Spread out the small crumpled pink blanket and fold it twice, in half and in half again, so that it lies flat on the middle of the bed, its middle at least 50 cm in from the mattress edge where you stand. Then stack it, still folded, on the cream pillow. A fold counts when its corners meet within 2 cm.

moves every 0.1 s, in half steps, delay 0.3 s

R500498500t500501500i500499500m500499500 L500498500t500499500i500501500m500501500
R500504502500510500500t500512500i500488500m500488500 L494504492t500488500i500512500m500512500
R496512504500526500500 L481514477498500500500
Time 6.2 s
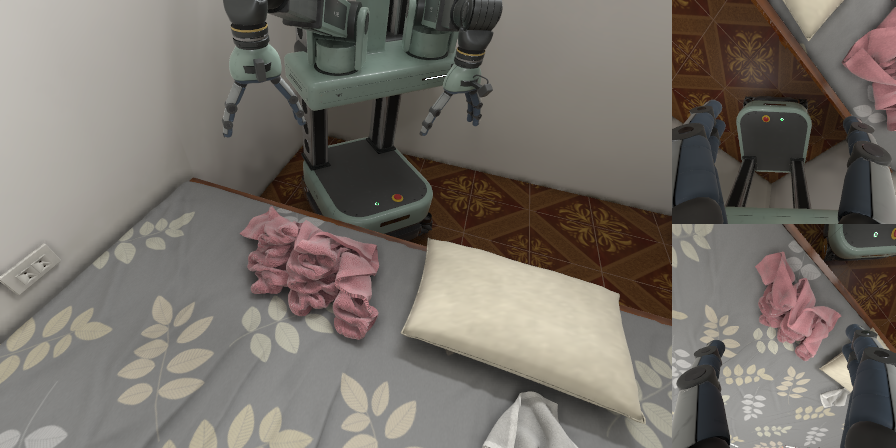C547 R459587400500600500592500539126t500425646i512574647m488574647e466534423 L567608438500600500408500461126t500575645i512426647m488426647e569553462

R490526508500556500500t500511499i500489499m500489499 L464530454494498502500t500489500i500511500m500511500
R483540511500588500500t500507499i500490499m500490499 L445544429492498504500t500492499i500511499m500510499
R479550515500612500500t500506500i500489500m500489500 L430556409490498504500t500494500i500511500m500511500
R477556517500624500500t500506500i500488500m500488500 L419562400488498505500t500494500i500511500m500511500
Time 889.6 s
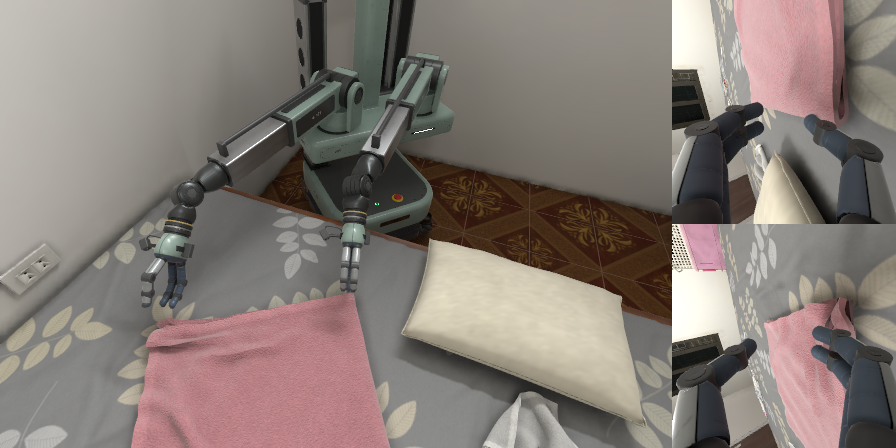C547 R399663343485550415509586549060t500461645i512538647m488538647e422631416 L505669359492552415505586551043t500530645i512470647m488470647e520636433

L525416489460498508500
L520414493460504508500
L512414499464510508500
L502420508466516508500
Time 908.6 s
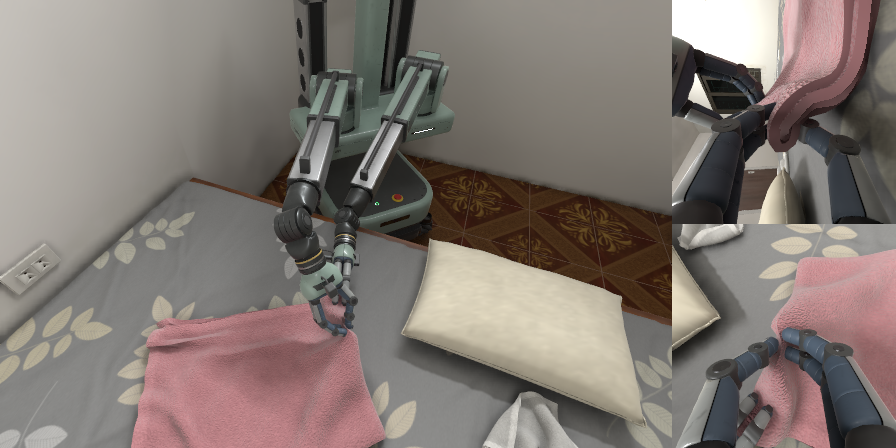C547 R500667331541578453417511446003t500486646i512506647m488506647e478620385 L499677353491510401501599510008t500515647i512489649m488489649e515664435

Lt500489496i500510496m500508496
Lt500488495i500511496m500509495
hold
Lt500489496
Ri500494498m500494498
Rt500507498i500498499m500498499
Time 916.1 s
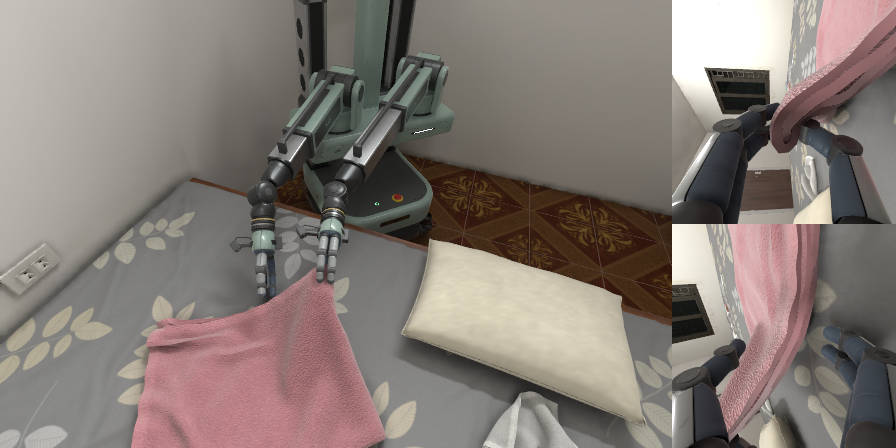C547 R456675357510553416494585552084t500449646i512550647m488550647e459640431 L490650350492507401501600507006t500514646i512491648m488493648e508642432

R526508465500492500500
R524508459500494500500
R518504455
R514500449
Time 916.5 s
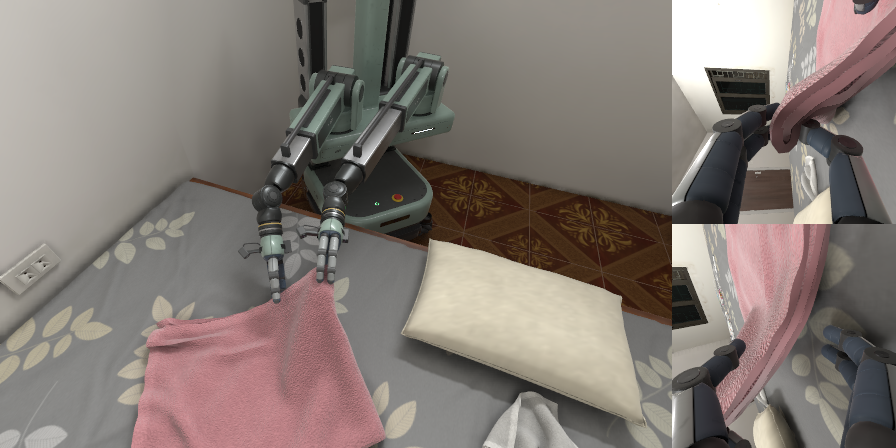C547 R462677354516553417490585552084t500449646i512550647m488550647e461640429 L490650350492507401501600507006t500514646i512491648m488493648e508642432

R511498445
R507498448
R488498461
R467498474
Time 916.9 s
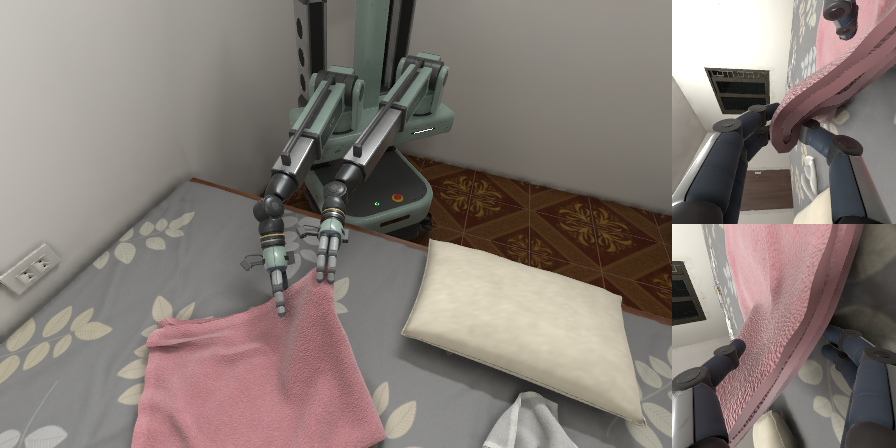C547 R465678346517553417489585552084t500449646i512550647m488550647e462642421 L490650350492507401501600507006t500514646i512491648m488493648e508642432

R453498484500502500500
R447498489500504500500
R445498491500506500500
R441496491498508500500
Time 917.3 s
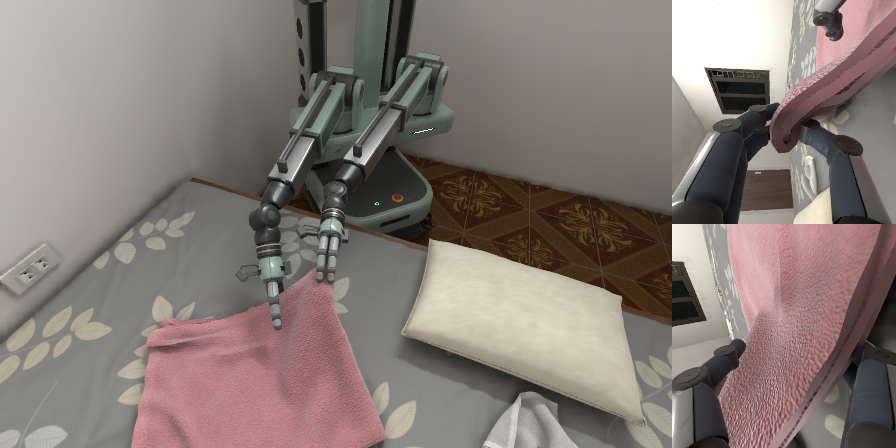C547 R462678339517553417489585552084t500449646i512550647m488550647e460642414 L490650350492507401501600507006t500514646i512491648m488493648e508642432

R439496491498508502500
R441496491500508502500
R439498491500508500500
R441498491500508500500
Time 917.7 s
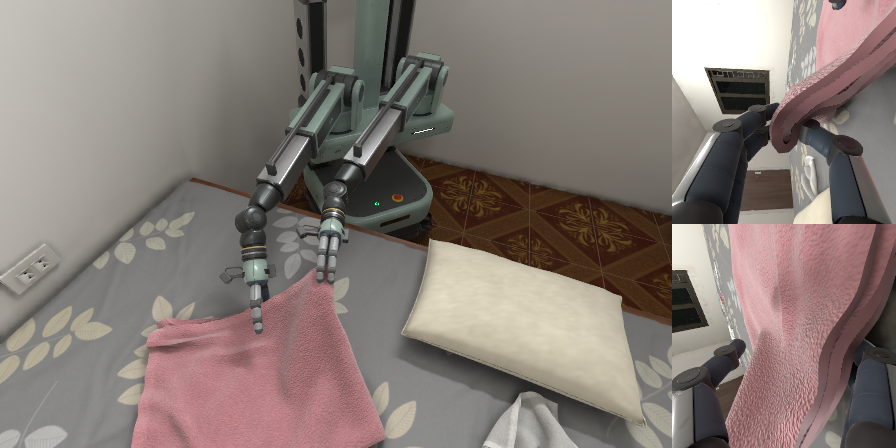C547 R451678337514553416491585552084t500449646i512550647m488550647e452642411 L491650350492507401501600507006t500514646i512491648m488493648e508642432

R439498491500508500500
R439498491500508500500i500502500
R439498491500508500500i500503499
R441498491500508502500
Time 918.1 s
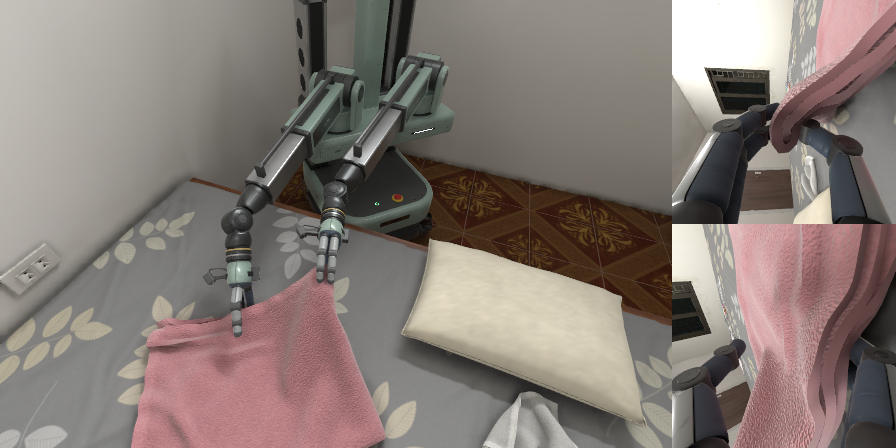C547 R441678335510553416494585553083t500449646i512548647m488550647e445642409 L490650350492507401501600507006t500514646i512491648m488493648e508642432

R460498494500506502500m500503499
hold
Rm500503499
R498496500i500499501m500503500
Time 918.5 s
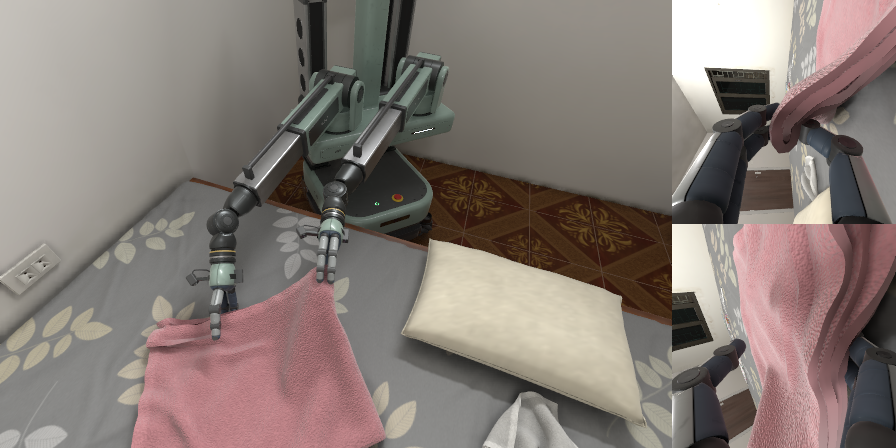C547 R431678334506554416496584553084t500449646i512551646m488549647e438642408 L490650350492507401501600507006t500514646i512491648m488493648e508642432

R500496500
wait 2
R486498499500506500500
R470498497500512500500
R456498496500514500500
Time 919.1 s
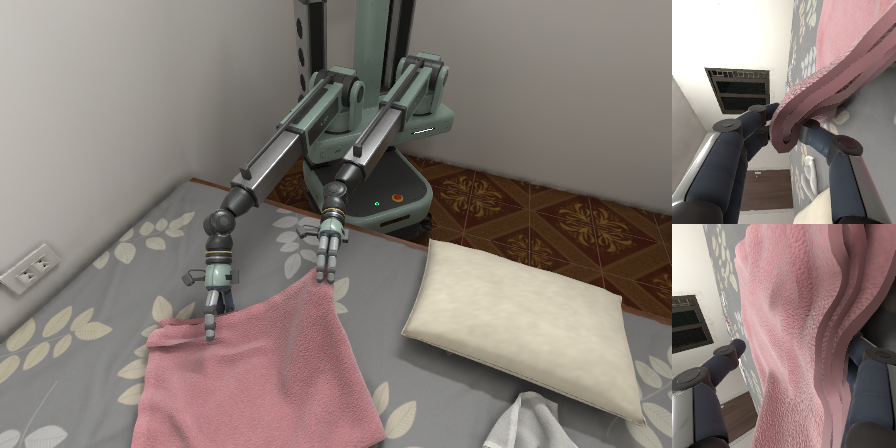C547 R430678334506553416496584553085t500449646i512551647m488551646e437642407 L490650350492507401501600507006t500514646i512491648m488493648e508642432

R454496494498516500500m500499500
R452496494498516500500
R454496494500516500500
R452498496500516500500
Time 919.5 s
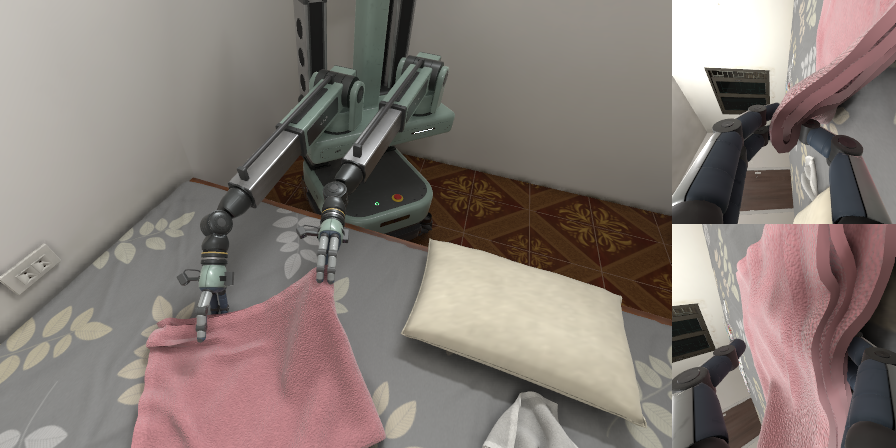C547 R425678333501554416500584554086t500449646i512551647m488552646e436642407 L490650350492507401501600507006t500514646i512491648m488493648e508642432

R456496496500516502500
R468496498
hold
R494496500500502500500
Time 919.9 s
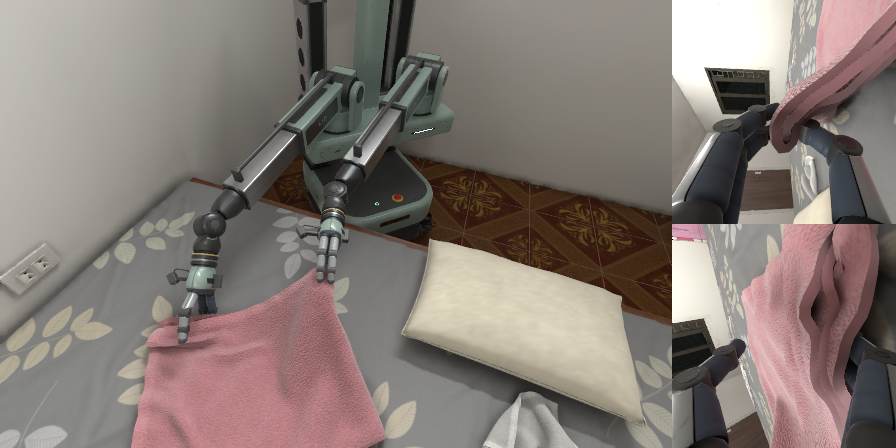C547 R416678332493553416505585553085t500449646i512551647m488551646e433642406 L491650350492507401501600507006t500514646i512491648m488493648e508642433

hold
hold
hold
R488498499t500502500i500499500m500498501
R474498497t500506500i500496500m500495501
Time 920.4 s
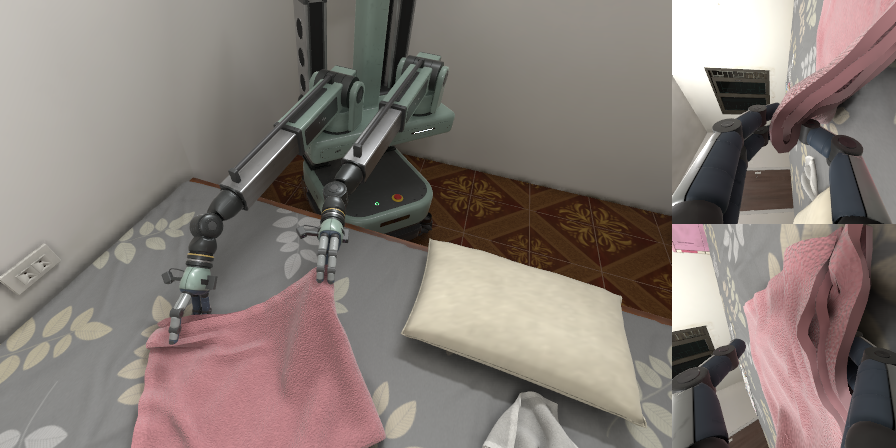C547 R413678332490553416506585553085t500449646i512550647m488551646e431642405 L490650350492507401501600507006t500514646i512491648m488493648e508642433

R462498496t500501500i500499500m500498500
R460496496t500504500i500497500m500496500
R460496496t500499500i500499500m500500499
R462498498t500498500i500500499m500501500
R474498497i500501500
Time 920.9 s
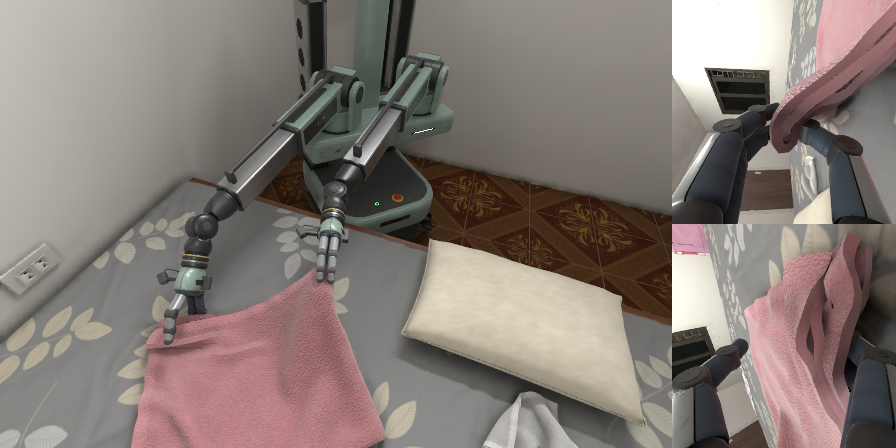C547 R409679331490553416507585553079t500452646i512549647m488548647e428643404 L490650350492507401501600507006t500514646i512491648m488493648e508642433

Rm500501500
R496496500t500499499
hold
hold
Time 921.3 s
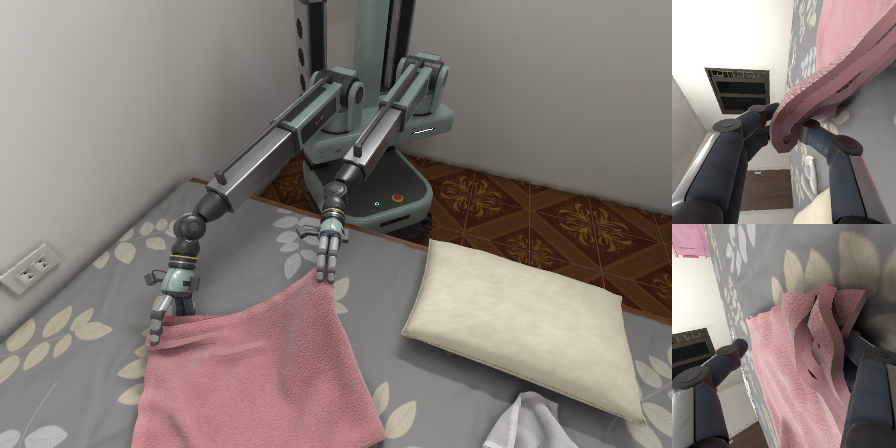C547 R403679331490553416506585553081t500451646i512548647m488549647e422643403 L491650350492507401501600507006t500514646i512491648m488493648e508642433

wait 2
Rt500502500m500499500
R498496498498502500500t500503500i500499500m500498500
R496498494t500507500i500496500m500495500
R494498492496502500500t500501500i500499500m500499500
R492498492496502500500t500503500i500497500m500497500
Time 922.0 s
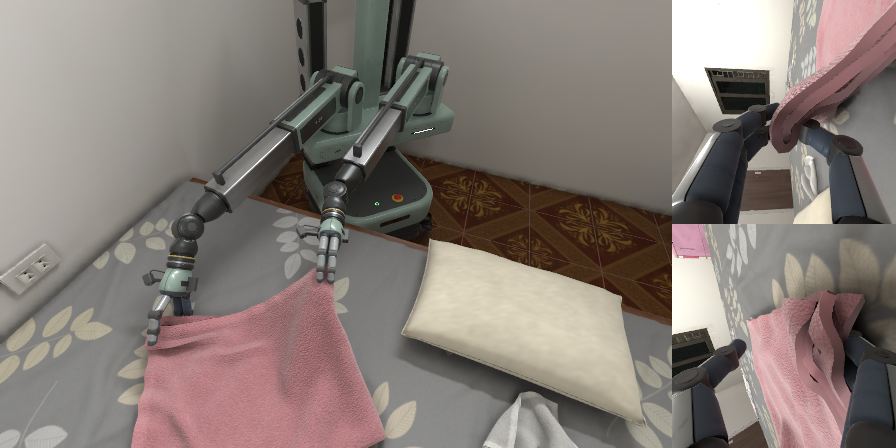C547 R402679331490553416506585553082t500450645i512549647m488549647e421643403 L490650350492507401501600507006t500514646i512491648m488493648e508642433

R490498492494504500500t500498500i500499500m500499500
R490498492t500502500i500497500m500496500
R492498492496504502500t500499500i500499500m500499500
R492498492496502502500t500504500i500496500m500496500
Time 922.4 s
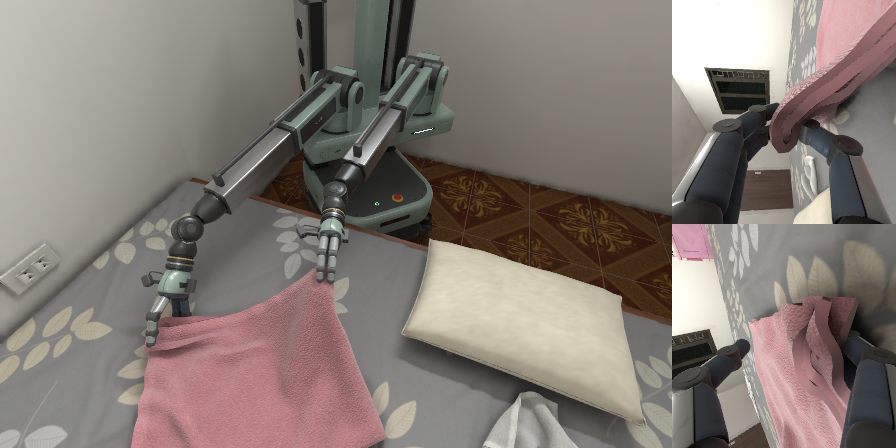C547 R401679329488552415507586551076t500454645i512547647m488546647e421644403 L490650350492507401501600507006t500514646i512491648m488493648e508642433

Rt500501500i500499500m500499500
Rt500505500i500497500m500496500
Rt500502500i500499500m500498500
R500496500t500500501m500499500
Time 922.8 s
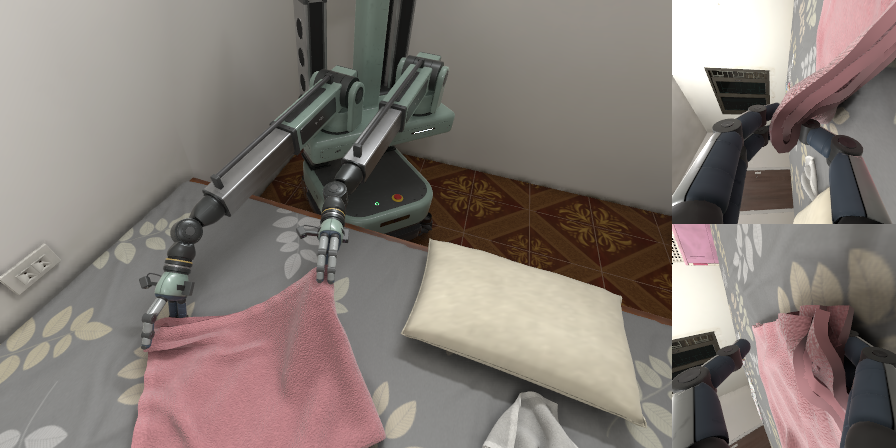C547 R399679328487549414507587549072t500455645i512545647m488544647e420645402 L490650350492507401501600507006t500514646i512491648m488493648e508642433

Rt500498500
hold
hold
R502498502t500502500i500498500m500498500
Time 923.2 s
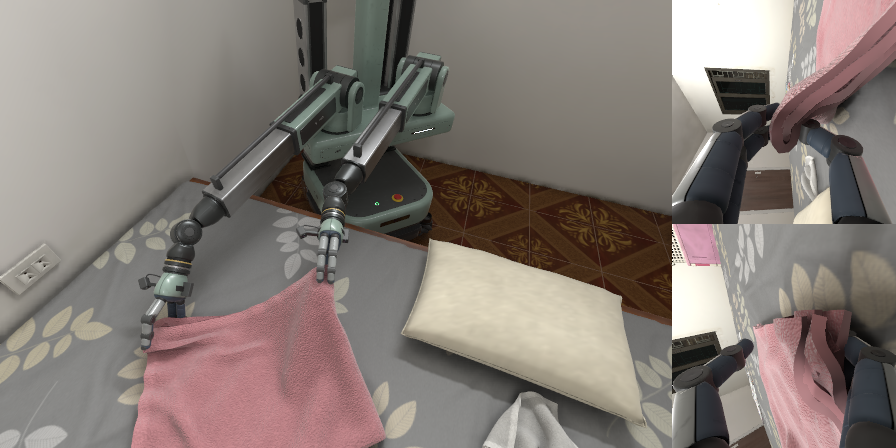C547 R399679328486549414507587548070t500456646i512544647m488543647e420645402 L490650350492507401501600507006t500514646i512491648m488493648e508642433

R502500502t500503500
R502502504t500507500i500495500m500495500
R502502504t500505500i500495500m500495500
R500502504t500505500i500495500m500495500
R500502504t500505500i500495500m500495500
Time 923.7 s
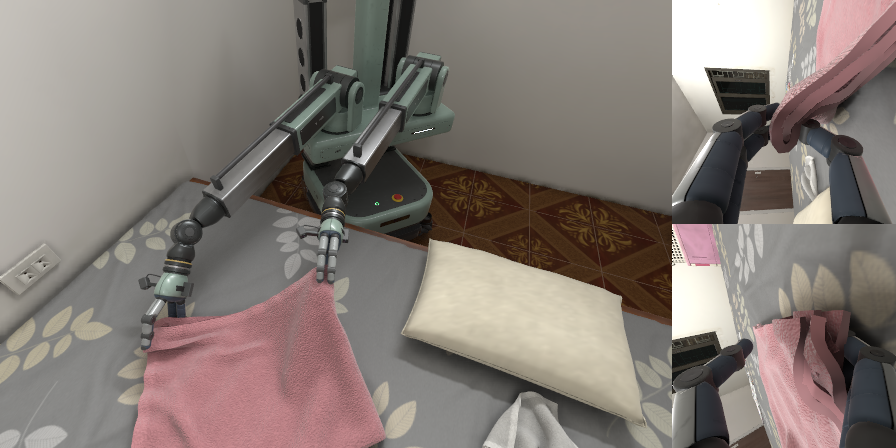C547 R399679328486549414507587548067t500458645i512542647m488542647e420645402 L490650350492507401501600507006t500514646i512491648m488493648e508642433

R500502504t500505500i500495500m500495500
R502502506t500505500i500495500m500495500
Rt500505500i500495500m500495500
R502502504t500505500i500495500m500495500
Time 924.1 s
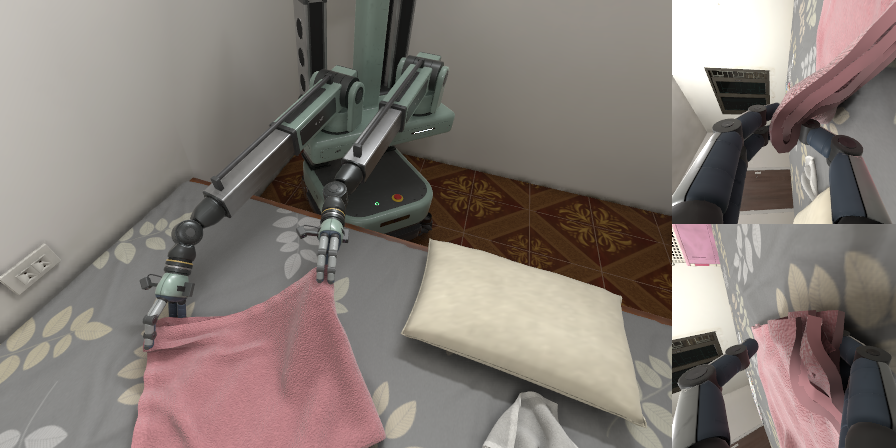C547 R399680329486549414508587548054t500465645i512536647m488536647e420646402 L490650350492507401501600507006t500514646i512491648m488493648e508642433

R500502504t500505500i500494500m500495500
R500502504t500505500i500494500m500495500
R500502506t500505500i500494500m500495500
Rt500505500i500494500m500495500
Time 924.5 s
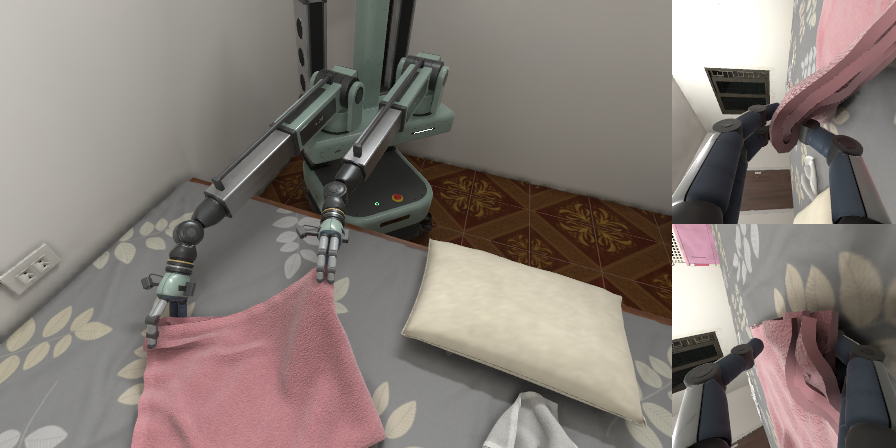C547 R399681329486549414507587548043t500470645i512531647m488531647e420647403 L490650350492507401501600507006t500514646i512491648m488493648e508642433

R502502504t500505500i500494500m500495500
R502502504m500495500
Rt500501500i500498500m500499500
Rt500504499i500496499m500496499
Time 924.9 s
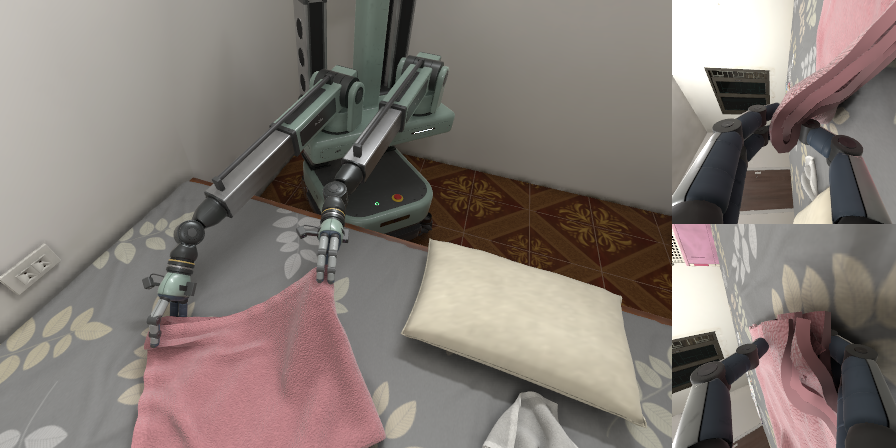C547 R399682330486549414507587548032t500476645i512524647m488526647e420648404 L490650350492507401501600507006t500514646i512491648m488493648e508642433

Rt500508498i500493498m500494498
hold
Rm500495499
hold
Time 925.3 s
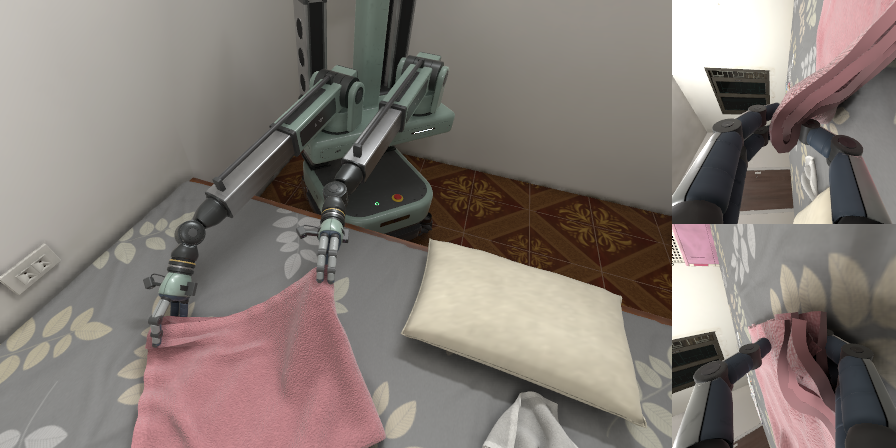C547 R399682330486549414507587548023t500480645i512520646m488522646e420648404 L490650350492507401501600507006t500514646i512491648m488493648e508642433

Rt500501500i500499500m500499500
Rt500500501
hold
R500498502t500504499i500497499m500497500
R500498504t500506498i500495499m500495499
R500500504
R502500504t500505498i500495499
R502500504m500496499
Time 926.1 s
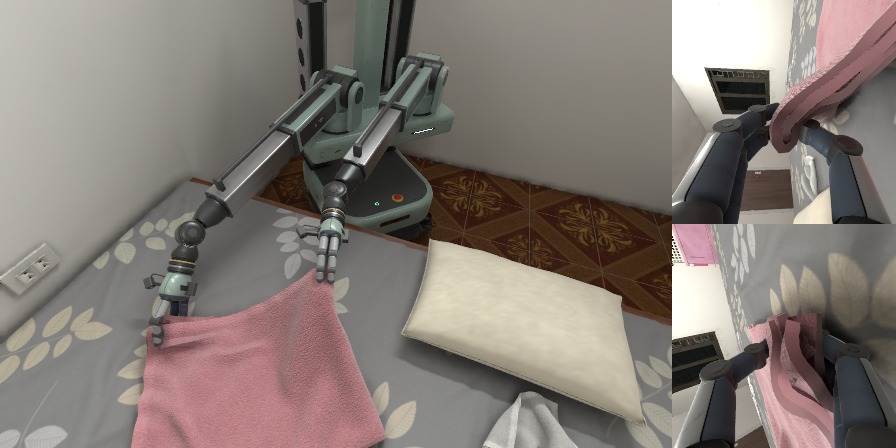C547 R399682331486549414507587548015t500485644i512516646m488518646e420648404 L490650350492507401501600507006t500514646i512491648m488493648e508642433

R502500504
R500502506i500496499
hold
R500500504
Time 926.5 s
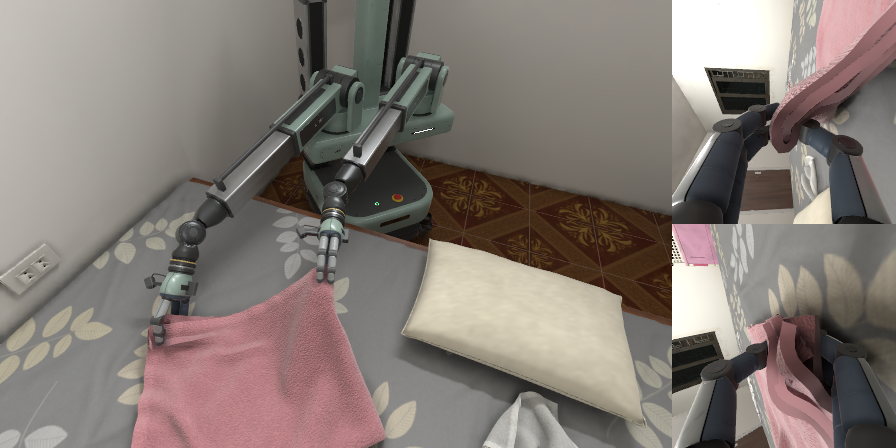C547 R399683331486549414507587548012t500486644i512515646m488516645e421649405 L490650350492507401501600507006t500514646i512491648m488493648e508642433

R502500502
R502500502
hold
hold
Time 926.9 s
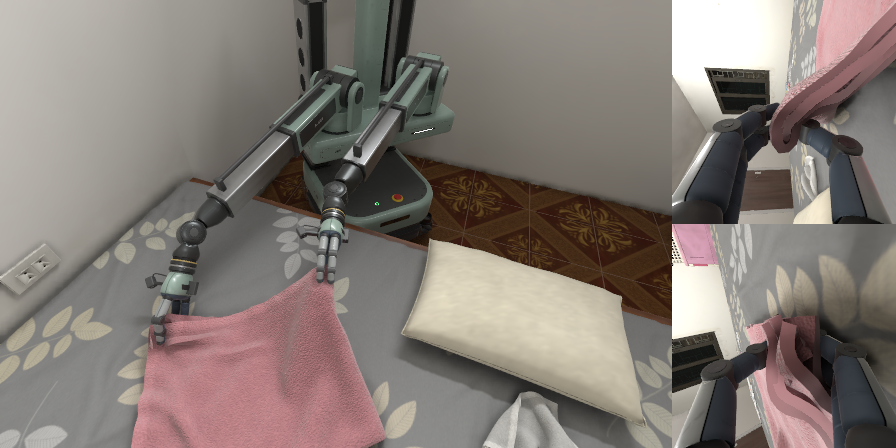C547 R399684332486549414507587548012t500486644i512514646m488516645e421649405 L490650350492507401501600507006t500514646i512491648m488493648e508642433

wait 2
Rt500506498i500495499m500496499
Rm500495499
Rt500507498
Ri500494498
Rm500495499
Rt500507497
Ri500493498
hold
Rt500508497m500495498
hold
R502486502498500500500 L504492500t500488495i500511495m500510495
R504470502496500500500 L508482502498500500500t500487495
R508448504492500500500 L514470501
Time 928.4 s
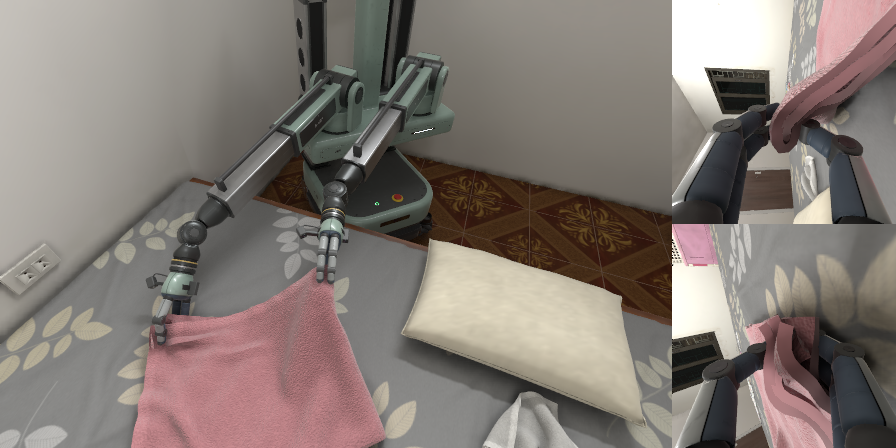C547 R399684332486549414507587548010t500487644i512513646m488515646e421650406 L490650350492507401501600507006t500514646i512491648m488493648e508642433

R512430503488500503500 L518462501
R514416503486500503500 L522454501498500500500
R516404503484500503500 L524448501496500500500
R518396505484500503500 L528442501
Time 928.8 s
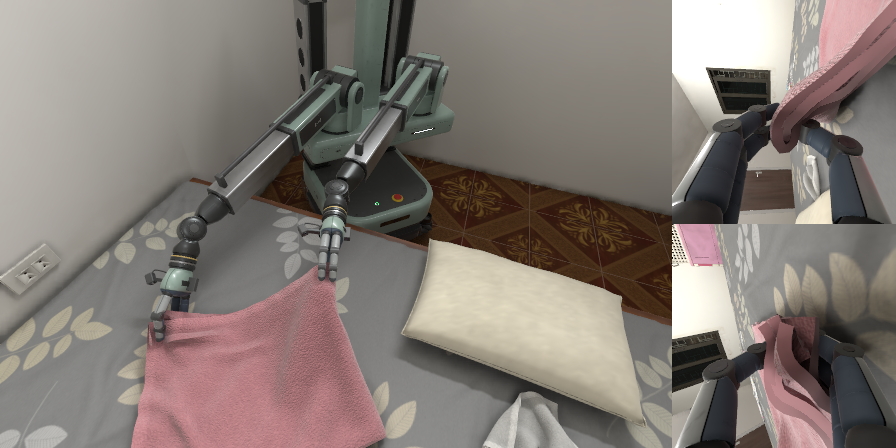C547 R400677332486546412507589545010t500487645i512513646m488515646e422645407 L492646350492507401501600506005t500514646i512491648m488493647e509639433

R520388505482500503500 L528438501496500502500
R520382505480500503500 L530438501496500502500
R520378505480500503500 L532436500496500500500
R520378505480500503500m500494499 L534434500496500500500m500510496
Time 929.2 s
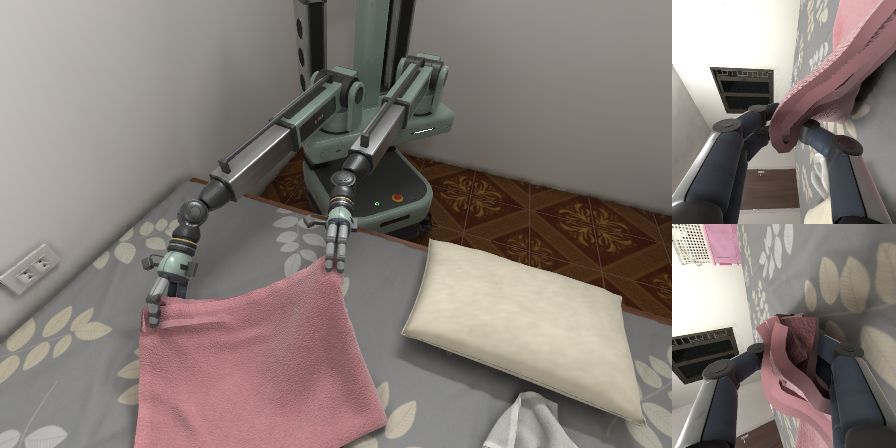C547 R403663333486538409506592538010t500487645i512513646m488515646e424638409 L496638350492505400501600505005t500514646i512491648m488493647e512635433

R520380505480500503500 L532434500496500500500
R520382503480500503500 L530434501496500500500
R520386503480500503500m500494498 L528438501496500500500
R518394503482500503500 L528442501496500500500
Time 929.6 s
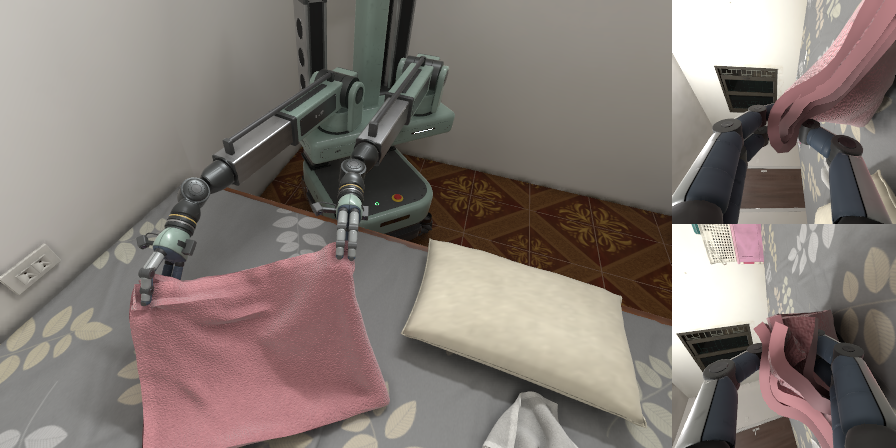C547 R406642333485528405504596527010t500487645i512513646m488515646e428627412 L501628350491503400500600503005t500514646i512491648m488493647e516627433

R518402505484500503500 L526448501496500500500
R514414503486500503500 L522454501496500500500
R512428503488500503500 L520460501
R508446502490500500500i500494498 L514470499
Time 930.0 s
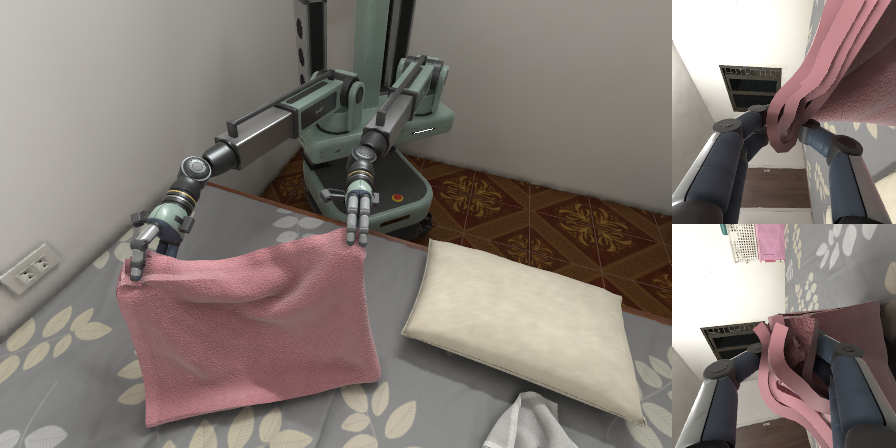C547 R409624334485517403503598517010t500486645i512513646m488514646e431616415 L506618350491501400500600501005t500514646i512491648m488493648e521619433

R506468502 L510480500
hold
R502492502
hold
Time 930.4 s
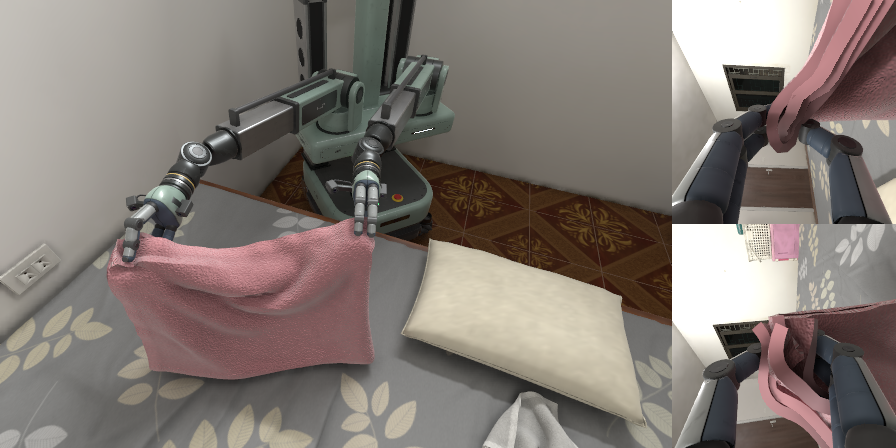C547 R411612334484511402502599511010t500486645i512513646m488514646e433609416 L509612350491500400500600500005t500514646i512491648m488493648e523614433

hold
hold
hold
hold
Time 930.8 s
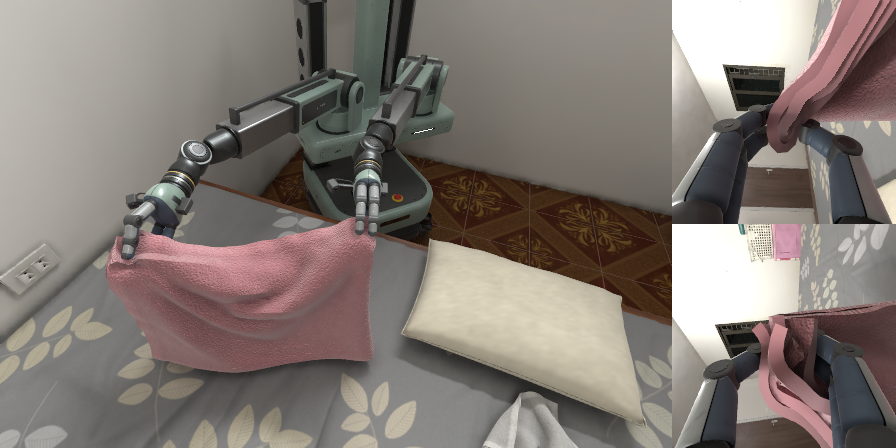C547 R411611334485510402502599510010t500486645i512513646m488514646e433608416 L509611349491500400500600500005t500514646i512491648m488493648e524613433

hold
R502490500e502494500 L500492502e500494500
R502478500e502482500 L502480502e500482500
R502462502e502466500 L502462502e500466500
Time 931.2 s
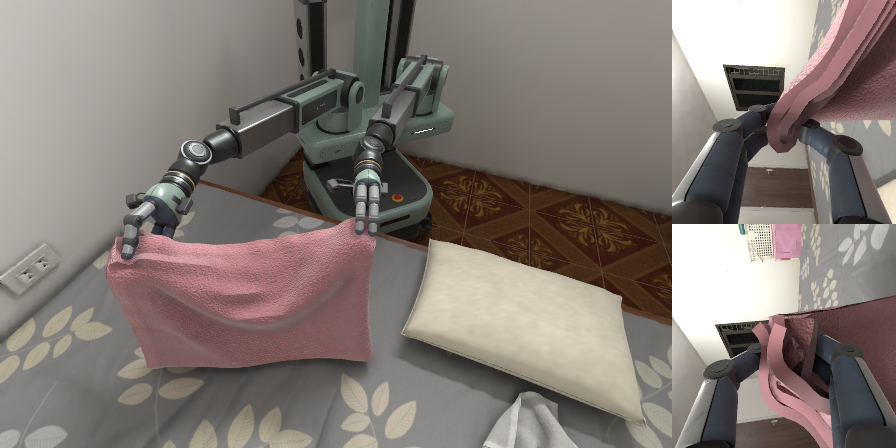C547 R411611334485510402502599510010t500486645i512513646m488514646e433608416 L509611349491500400500600500005t500514646i512491648m488493648e524613433

R500446502e500450500 L502446502e500450500
R500432502e500438500 L502432500e500436500
R500434500e500438500 L502434500e500438500
R502438500e500442500 L502438502e500442500
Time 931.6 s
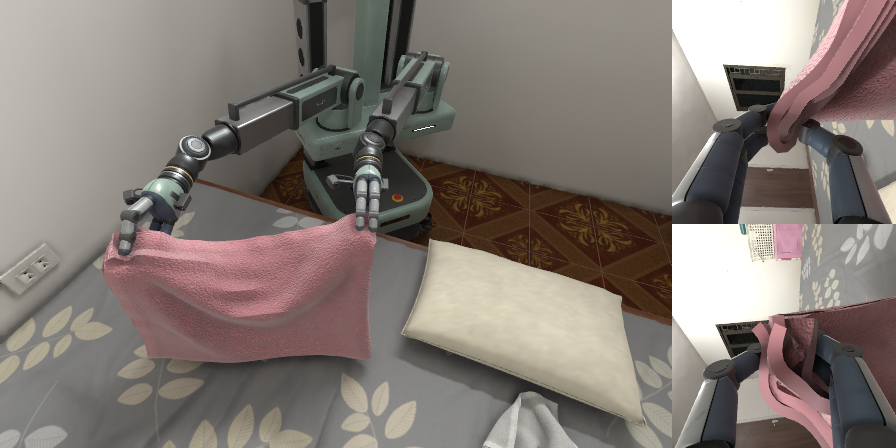C547 R411608334484510402502599510010t500486645i512513646m488514646e433605416 L509608350491500400500600500005t500514646i512491648m488493648e524611433

R502442500e502446500 L502442502e500446500
R502444502e502450500 L502446502e500450500
R502450502e500454500 L502452500e500454500
R500450502e500452500 L502450500e500452500
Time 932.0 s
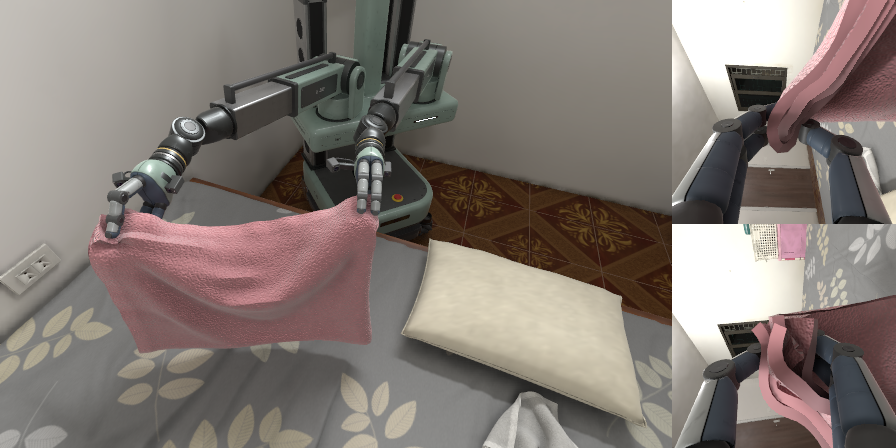C547 R411596334484510402502599510010t500486645i512513646m488514646e433593416 L509596350491500400500600500005t500514646i512491648m488493648e524598433

R500452500e500454500 L500452502e500454500
R500462502e500464500 L500462502e500464500
hold
hold
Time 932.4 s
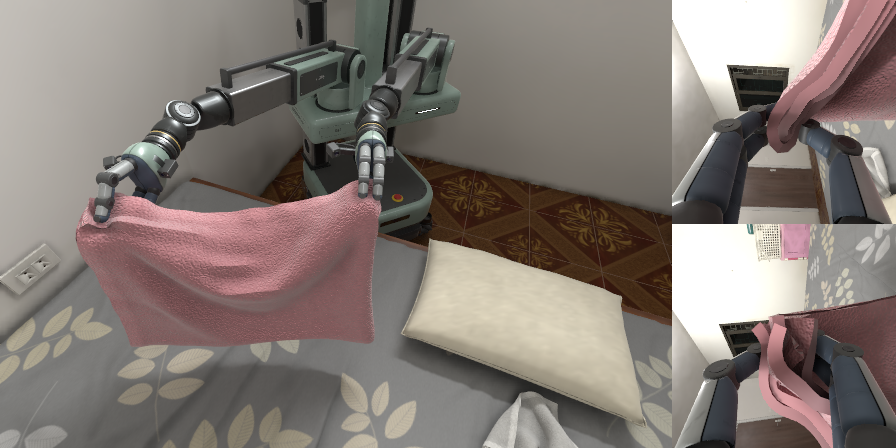C547 R411589334485510402502599510010t500486645i512513646m488514646e433586416 L509589349491500400500600500005t500514646i512491648m488493648e524592433

R502494500
hold
hold
hold
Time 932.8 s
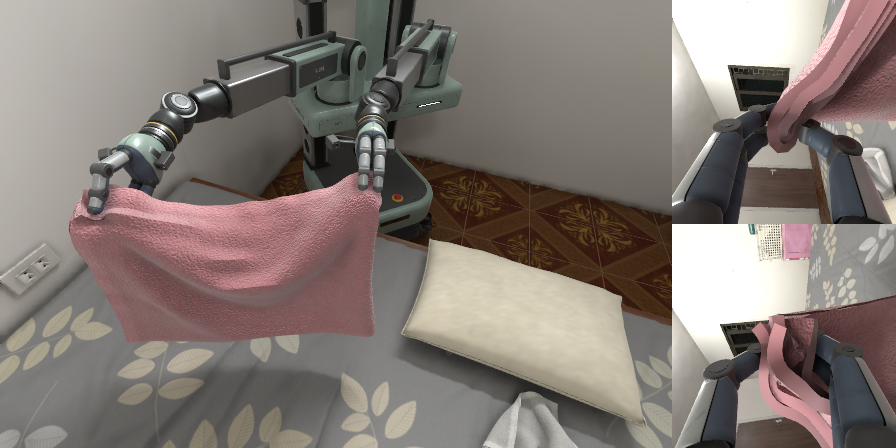C547 R411586334484510402502599510010t500486645i512513646m488514646e433582416 L509586349491500400500600500005t500514646i512491648m488493648e524587433

hold
hold
hold
hold
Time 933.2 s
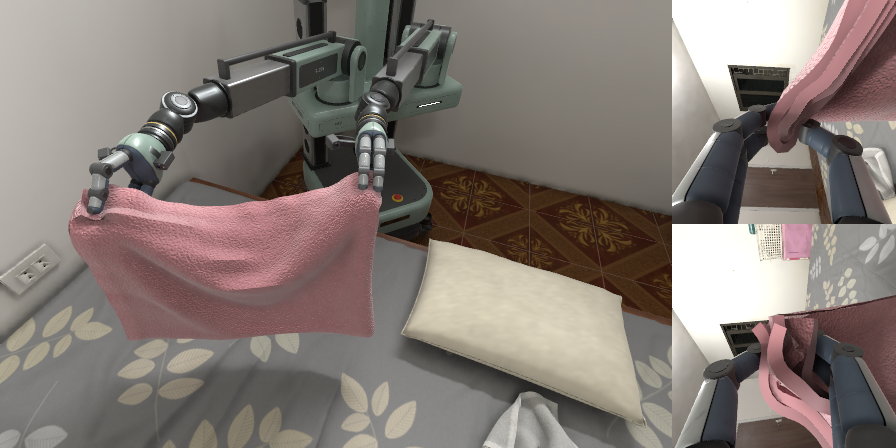C547 R411585334485510402502599510010t500486645i512513646m488514646e433582416 L509585350491500400500600500005t500514646i512491648m488493648e524587433

hold
hold
hold
hold
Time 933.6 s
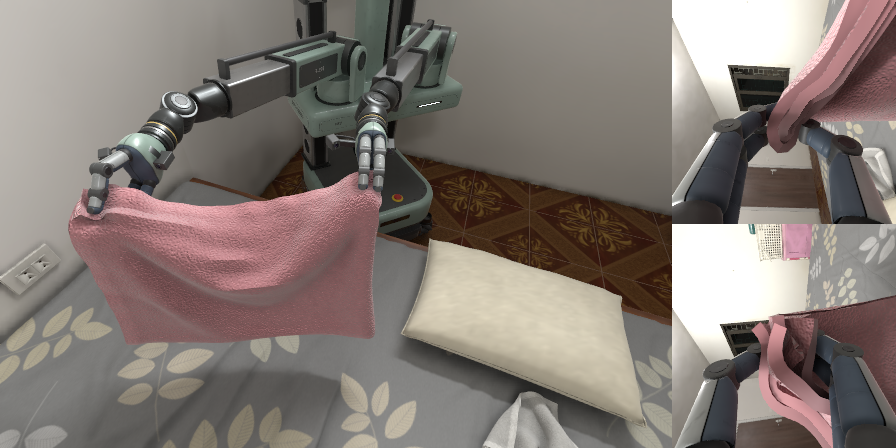C547 R411585334485510402502599510010t500486645i512513646m488514646e433582416 L509585350491500400500600500005t500514646i512491648m488493648e524587433

hold
hold
hold
hold
hold
